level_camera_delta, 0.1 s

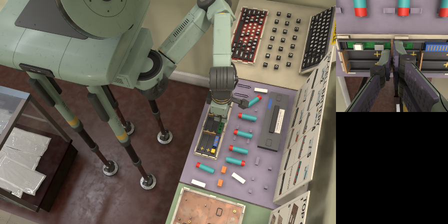R 50 1104 568, 1 100 1, -33 2 -95, 2. Camera 1991, -11 87 47, 99 12 0

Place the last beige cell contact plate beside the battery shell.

R465500446499500501498
